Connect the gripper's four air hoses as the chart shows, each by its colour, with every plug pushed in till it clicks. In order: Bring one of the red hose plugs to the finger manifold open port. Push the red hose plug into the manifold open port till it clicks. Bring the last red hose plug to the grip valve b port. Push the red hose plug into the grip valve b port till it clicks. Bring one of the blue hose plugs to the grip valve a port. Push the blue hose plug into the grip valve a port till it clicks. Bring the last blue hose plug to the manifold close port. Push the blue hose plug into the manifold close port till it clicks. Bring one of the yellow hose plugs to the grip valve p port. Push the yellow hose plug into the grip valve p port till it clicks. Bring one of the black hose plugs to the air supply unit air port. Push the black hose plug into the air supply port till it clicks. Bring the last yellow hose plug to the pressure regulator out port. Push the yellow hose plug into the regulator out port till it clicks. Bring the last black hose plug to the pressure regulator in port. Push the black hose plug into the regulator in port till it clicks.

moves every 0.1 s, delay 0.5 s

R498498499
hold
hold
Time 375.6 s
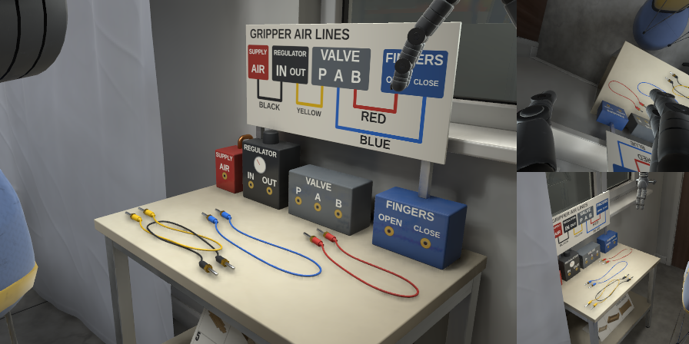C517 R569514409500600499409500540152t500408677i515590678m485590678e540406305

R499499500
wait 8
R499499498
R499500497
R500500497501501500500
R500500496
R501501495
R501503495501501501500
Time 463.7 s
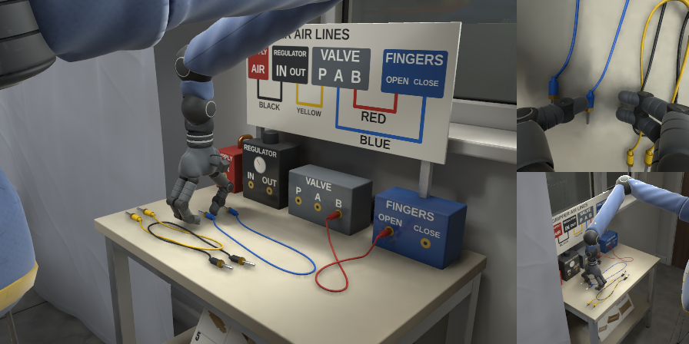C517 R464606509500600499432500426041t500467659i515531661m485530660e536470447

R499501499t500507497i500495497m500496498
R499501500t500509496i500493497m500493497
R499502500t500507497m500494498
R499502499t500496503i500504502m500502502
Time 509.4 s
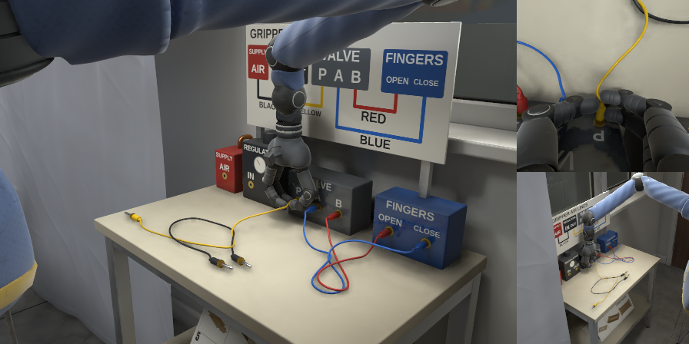C517 R515600511502600502425500566003t500483658i515505659m485512659e558474419

R499499499
hold
hold
Rt500507498i500496499m500495499
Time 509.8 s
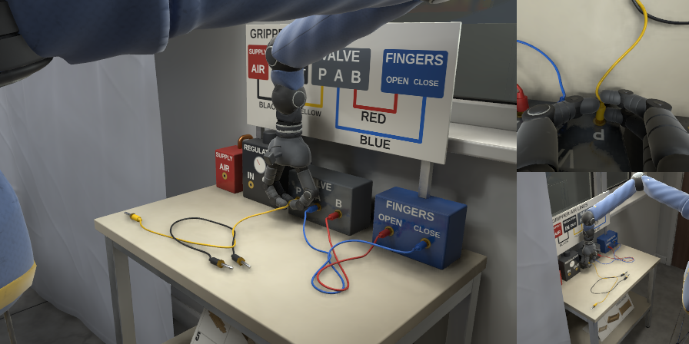C517 R515600511502600503425500566003t500483658i515505659m485512660e557473419

Rt500494509i500513510m500508509
Rt500478516i500534517m500527517
Rt500471516i500534514m500533516
Rt500473510i500529508m500526509
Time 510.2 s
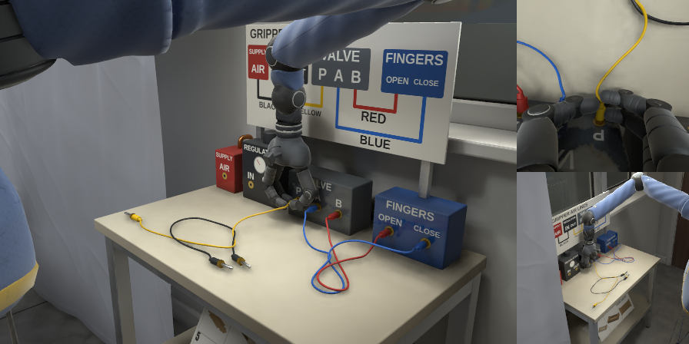C517 R515600511502600503425500566003t500483658i515505659m485512660e558473419

Rt500475505i500516503
Rt500477501i500508502
hold
Rt500482498
Rt500483499
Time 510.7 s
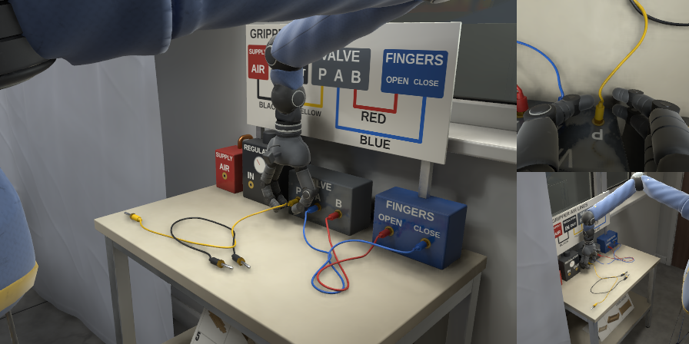C517 R514599512502600502425500566038t500472671i515531675m485534675e557473420

R499498493t500482499
R494495487t500483500
R487488479t500485501
R480478471
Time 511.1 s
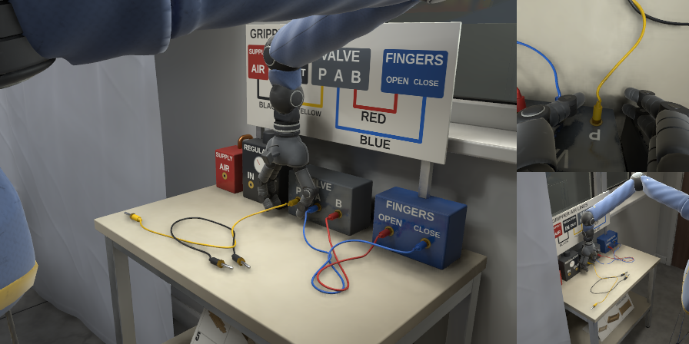C517 R514600512502600502425500566066t500458675i515546678m485546678e557473420

R474472464t500492501e508488481
R470472460500498500500t500504501e507485481
R471478463499487500500t500511501e506487484
R476485468499470500500t500511501e505491486
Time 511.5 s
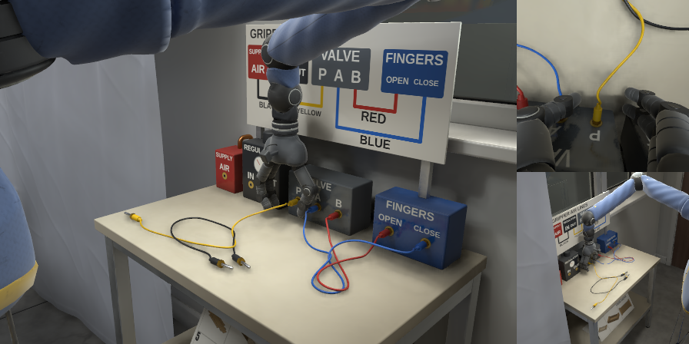C517 R513599510502600502425501566074t500450674i515546678m485546678e557472419

R482490475499459500500t500508500e504492488
R486493480498455500500t500504500e502493492
R488494484498454500500e502493493
R489495486499455500500e502494493
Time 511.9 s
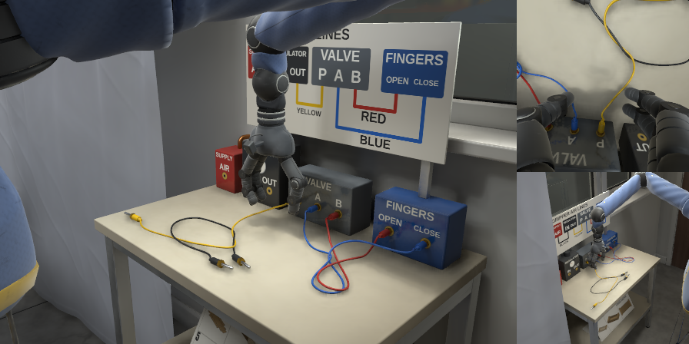C517 R503589496502600503424500565084t500440676i515546678m485546678e561467411

R490496487499455500500e502496494
R491497487499455500500e501496496
R491497488500454500500e501495495
R491497489500454499500e500497498
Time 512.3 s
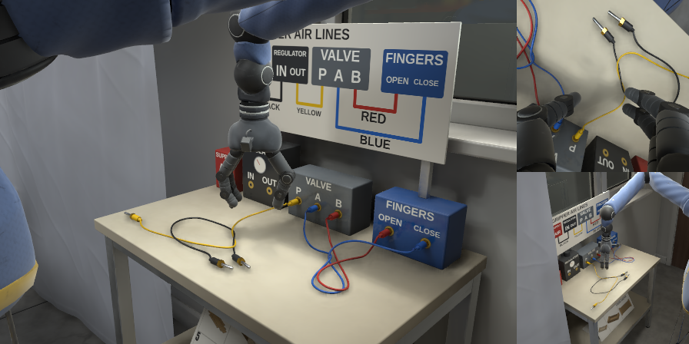C517 R495584485501600503401500517073t500451676i515546678m485546678e562462407

R491498489500455499500e500497498
R491498489500455499500e500495498
R492498489500455499500e500495498
R492498489500455500500e499496498
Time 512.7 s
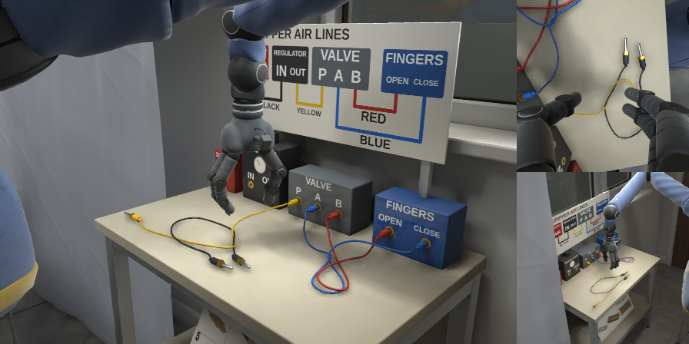C517 R492583479499600502413500451072t500452676i515546678m485546678e562459405

R492499489499455500500e499498500
R492499490500455499500e499497500
R492499490500454499500e499498501
R491499489500454499500e500497500
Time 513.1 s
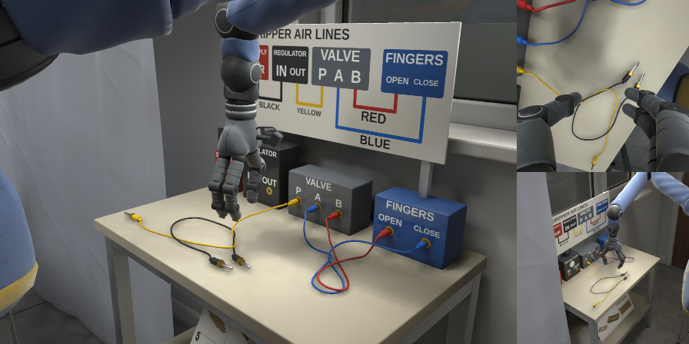C517 R488583474499600501464501407072t500452676i515546678m485546678e561456404

R491499489500455500500e500496499
R492500488500455500500e500497498
R492501488500455500500e500499498
R491501488501455500500e500500498
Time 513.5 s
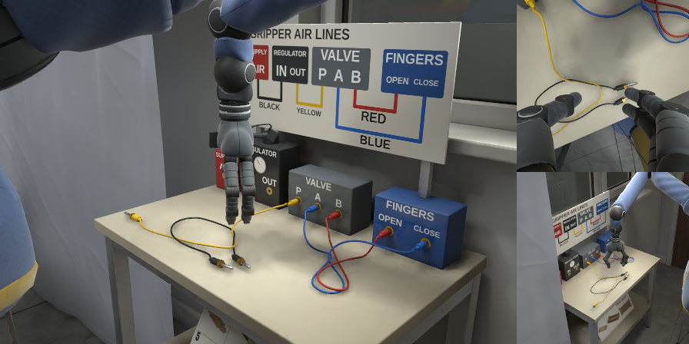C517 R485583470499600500530500404072t500452676i515546678m485546678e561454405

R490501488501454499500e500499500
R490502487501454499500
R490504486500455500500e501502499
R490505485500455500500e500502500
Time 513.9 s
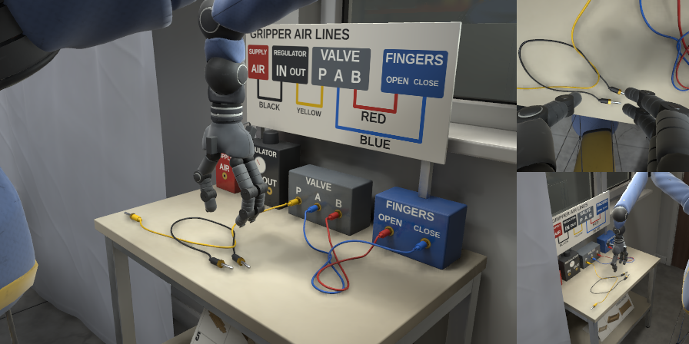C517 R482583465500600499584500445072t500452676i515546678m485546678e560452405

R488508483500456500500e501505502
R486514481500459500500e501511505
R488517483500470500500
R492518489500485500500
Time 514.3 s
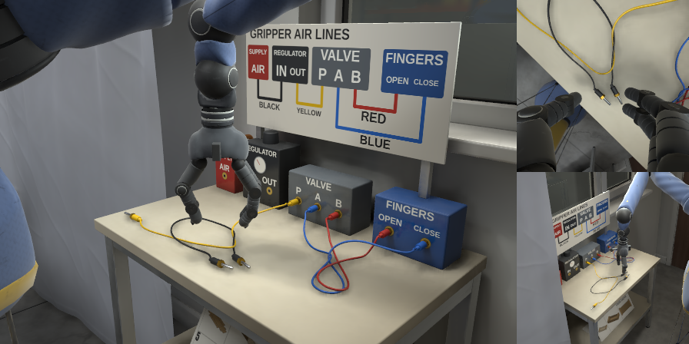C517 R479584460500600500599500510072t500452676i515546678m485546678e559451406

R496513495500495500500
R498506497
hold
hold
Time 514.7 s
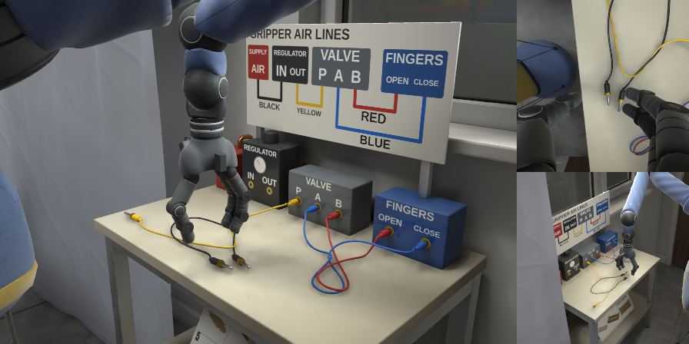C517 R474588453500600500573500569072t500452676i515546678m485546678e558452409

hold
hold
hold
hold
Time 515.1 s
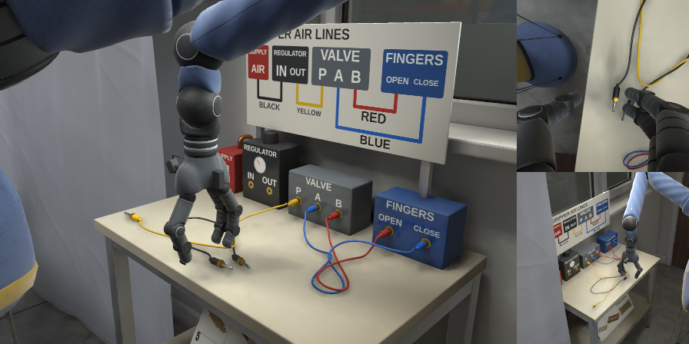C517 R472594450500600500562500578072t500452676i515546678m485546678e558457411

R499505501498500502500
R500511501495500504500
R500515501
R499515500
R500511501e500508502
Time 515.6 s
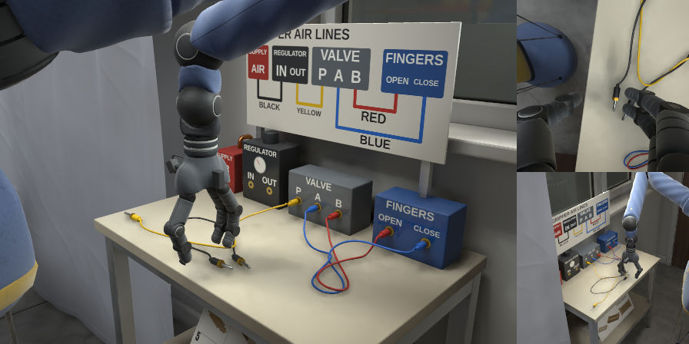C517 R472594450500600500562500578072t500452676i515546678m485546678e558457411

R501507503
R506503508
R510500513
R511499514
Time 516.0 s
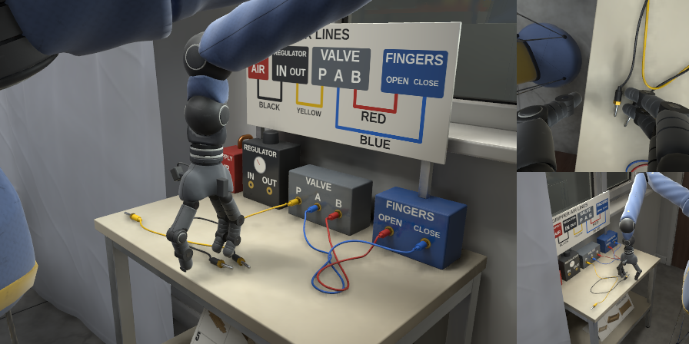C517 R473600450496600495562506578072t500452676i515546678m485546678e560461411

R509499512
R505498507
hold
R499499500
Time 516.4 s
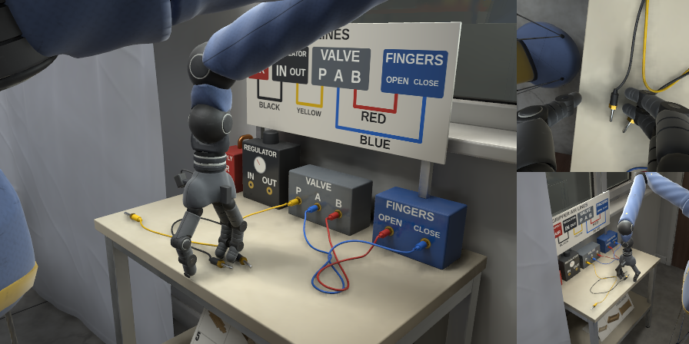C517 R475603453496600496562506578072t500452676i515546678m485546678e559463412

hold
hold
hold
hold
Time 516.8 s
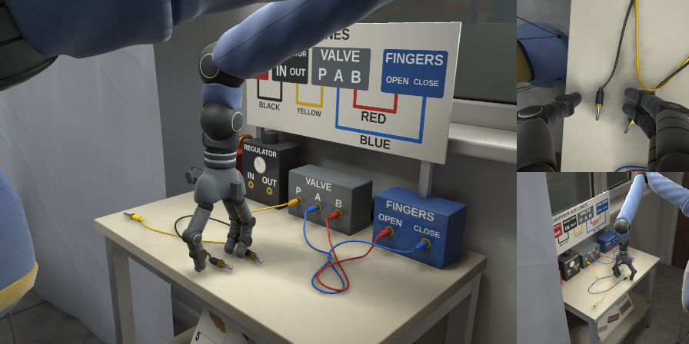C517 R478603457496600495562506578072t500452676i515546678m485546678e560463411

Rm500501501
hold
hold
R497500497502499498500t500505493i500495493m500496493
R495500495505498496500
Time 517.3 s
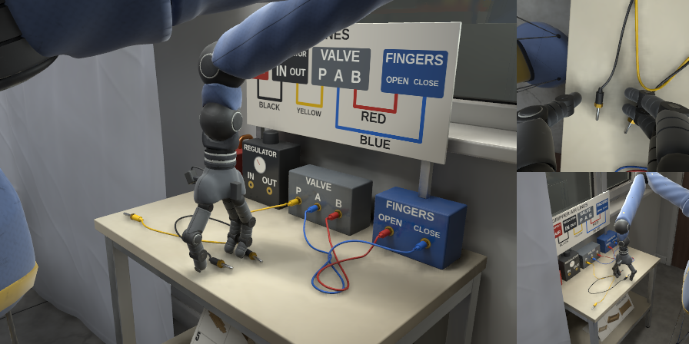C517 R478603457496600496562506578072t500452676i515546678m485546678e560463411

R496501495t500504493i500496493m500496493
R498502498t500504493i500497493m500496493
R499502499t500504494i500496493m500496493
R499501500t500503495i500496492m500496492
R499501500t500502497i500496494m500496493
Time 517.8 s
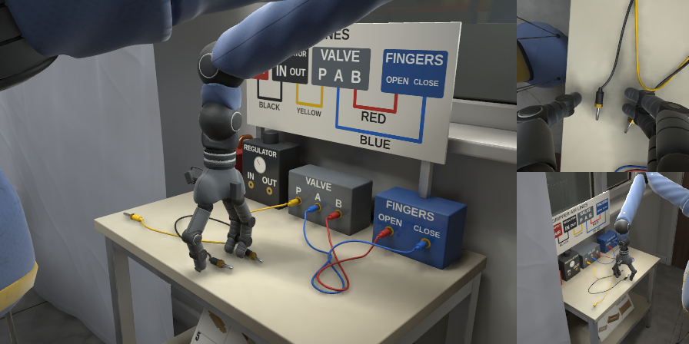C517 R478603457497600497562504578069t500453675i515545677m485545677e560463411

Rt500501497i500496496m500496496
R499502499t500501497i500496498m500495498
R499503499t500502496i500496499m500496499e499502501
R499505500t500503498i500495500m500494500
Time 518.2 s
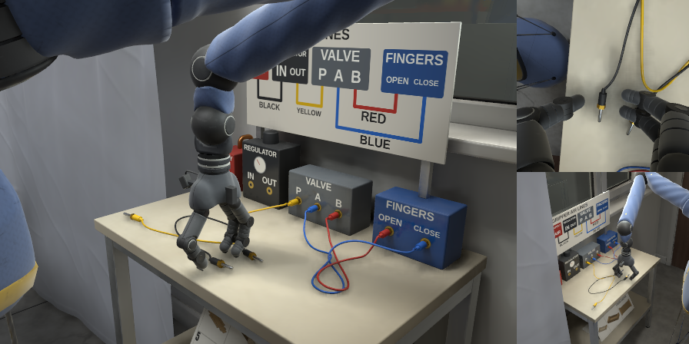C517 R477604456500600500561500579056t500460665i515538667m485538667e560464412

R498506500t500504499i500495500m500495500
R499507499t500504500i500495500m500495500
R499506500i500495500m500495500
R499503500t500506500i500495500m500495500
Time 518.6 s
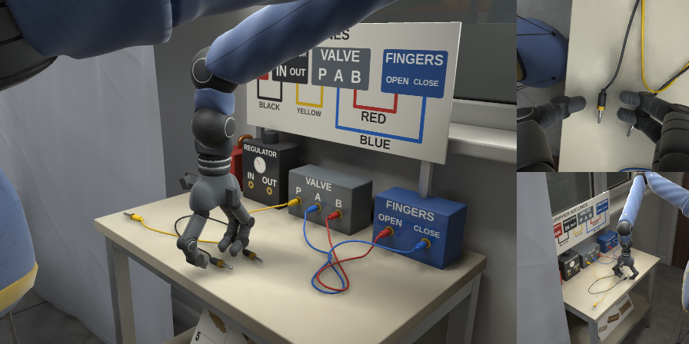C517 R477605456500600500561500579048t500463661i515533660m485533661e560465412

Ri500495500m500496500
Ri500495501m500496501
Rt500504501i500496501m500496501
Rt500504501i500496501m500496501
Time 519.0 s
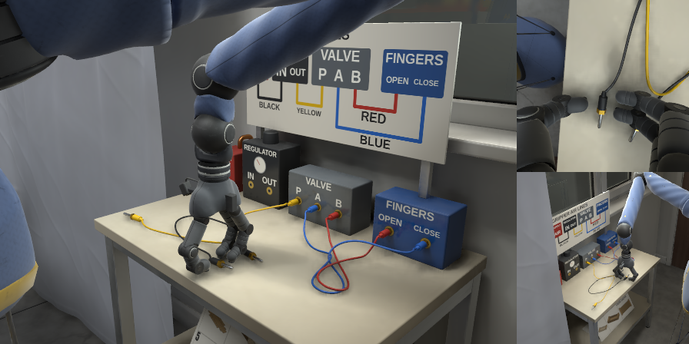C517 R477608456500600500561500579038t500467658i515527660m485527660e559466414

Rt500504500i500495500m500496500
Rt500504500i500495500m500495500
Rt500504500i500495500
Rt500504501i500496501m500496501
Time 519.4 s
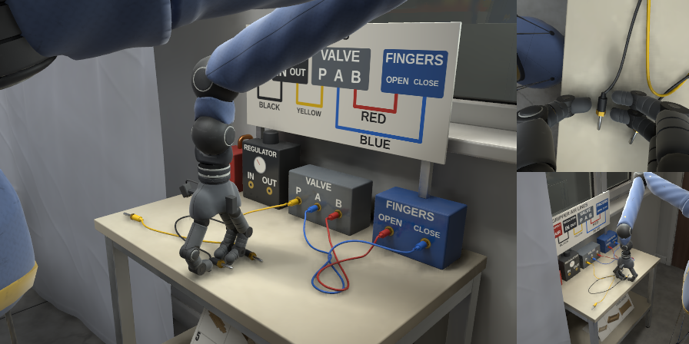C517 R477609456500600500561500579028t500472658i515522660m485522659e559466414

Rt500504501i500496501m500496501
Rt500504501i500496501m500496501
Rt500499500i500498500m500500501
Rt500503499i500497499m500498499
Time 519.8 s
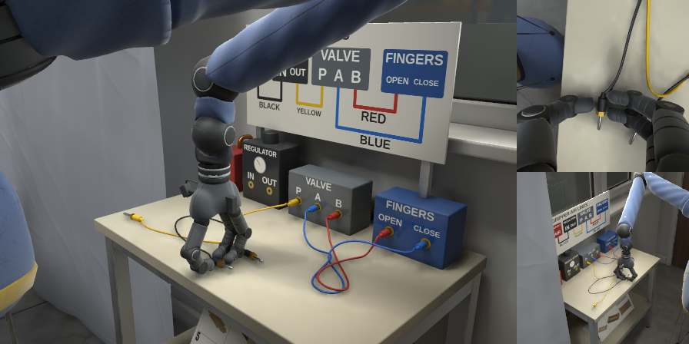C517 R477609456500600500561500579018t500476658i515516660m485517659e559467414

Rt500507497i500494497m500495498
R499500499t500510495i500492496m500493496
R499496499m500493497
R499490499t500509496m500493497
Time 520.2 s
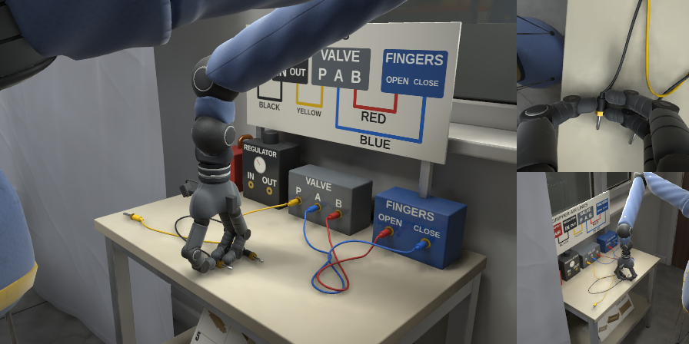C517 R477608456500600500561500579010t500480659i515512660m485513660e559466414

R498482500t500506498i500495498m500495498
R498477501
R497477504t500507497m500494498
R497480505e496486499
R498488504
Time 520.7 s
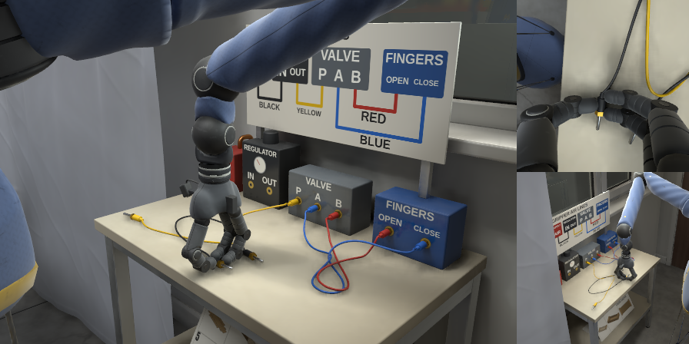C517 R477608456500600500561500579008t500482658i515511660m485512659e559466413

hold
hold
hold
hold
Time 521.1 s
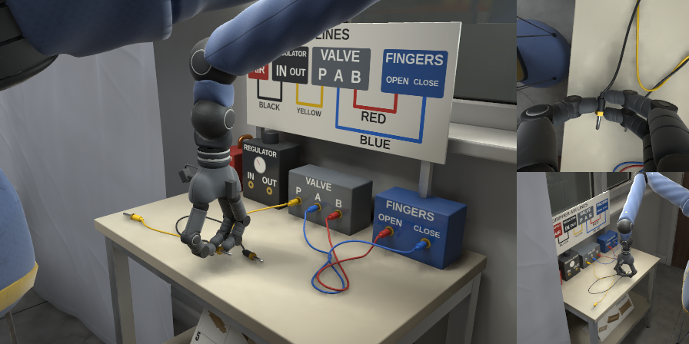C517 R477600457500600500561500579008t500481659i515511660m485512660e559461411

R494491513500506499500
R490484527500514500500
R487483537500527500500t500508496i500493497
R487487539501539500500t500509496m500493497e486497522
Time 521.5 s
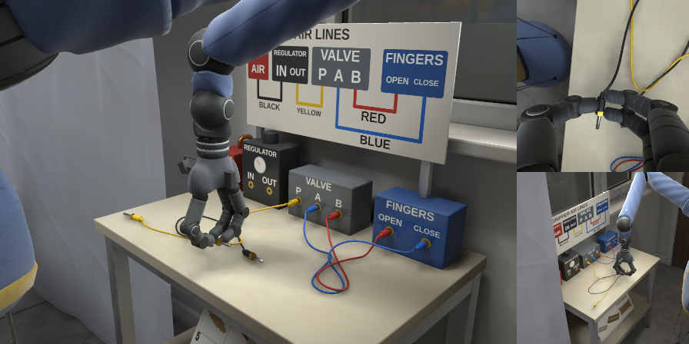C517 R477597458500600500561500579008t500482659i515511660m485512660e558458412

R487490536501544500500t500510495i500492496m500492496e488501521
R489493530501546500500i500491496e490503518
R490495526501546500500m500491496e491504516
R490496524501546500500e492506515
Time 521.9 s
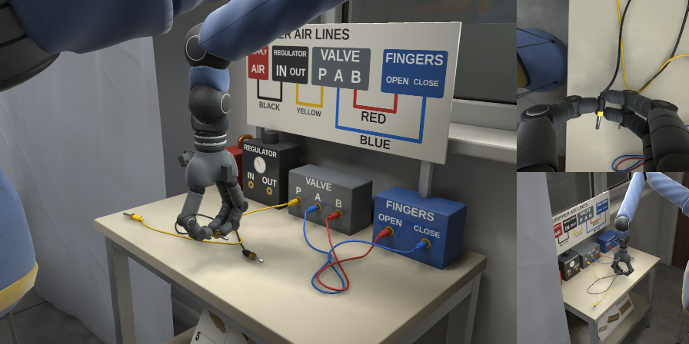C517 R475594463500600500569500573008t500482659i515511660m485512660e556456415

R490496524501546500500e493508514
R491497523501547500500e492508514
R491497521501547500500e493508513
R492497521501546499500e493510514
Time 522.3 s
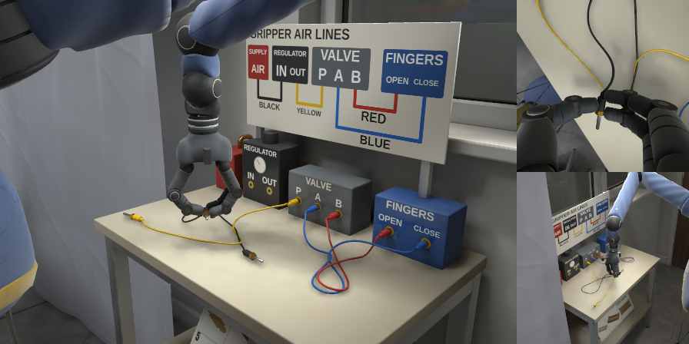C517 R470590479500600501598500519007t500482659i515511660m485512660e550455425

R492498520501545499500e491509515
R491499520501546499500e489509516
R492498520501546499500e490510515
R492498520501546500500e489506514
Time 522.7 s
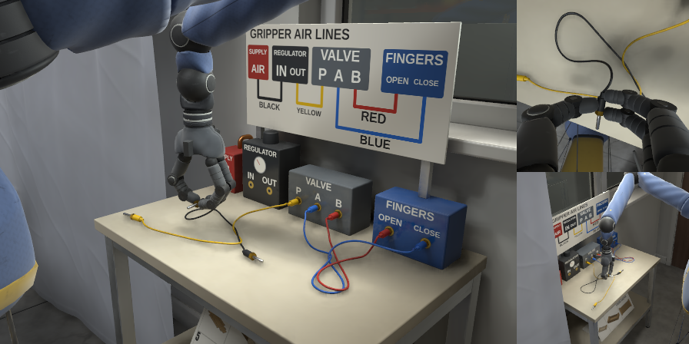C517 R466589489501600501588500452007t500482659i515511661m485512661e545457432

R492499520500546500500e482494517
R492500520500546499500e483496517
R492499521500546499500e486507516
R493500521500546500500e486502514
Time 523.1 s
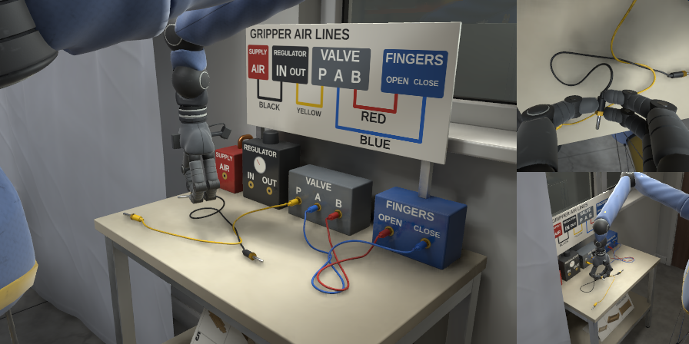C517 R463589498503600501537500407007t500482659i515511661m485512661e541461439

R492500521500547500500e483498515
R492500522501546499500e488506513
R491501523500546500500e490514513
R492502524500546500500e487506513
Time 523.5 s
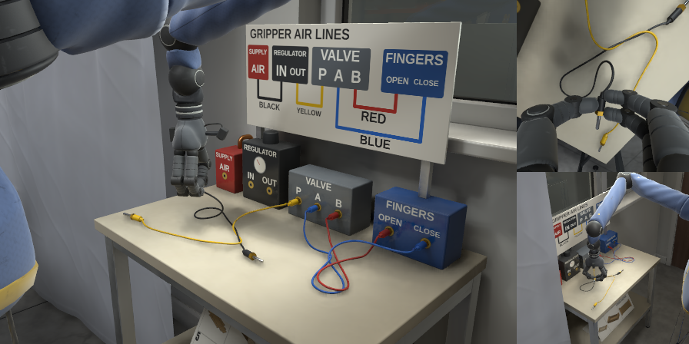C517 R460589507504600499469500405007t500482659i515511661m485512661e534460446

R492502525500546500500e484503514
R491503527500546500500e488513513
R490505532500546500500e488524515
R491509536500545500500e487529516
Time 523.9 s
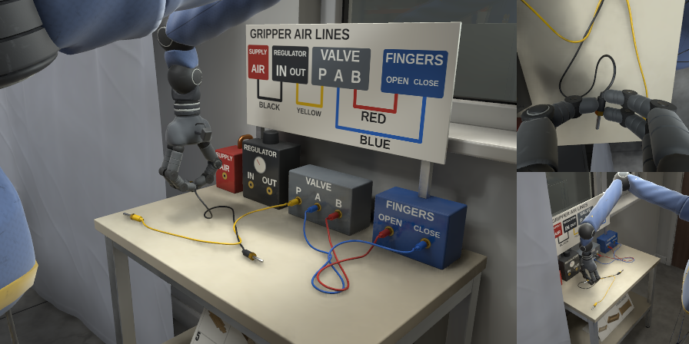C517 R457589517503600496416501447007t500482659i515511661m485512661e528461452

R492512538501536500500e483525517
R495514536501525500500
R500512528501513500500
R505508518
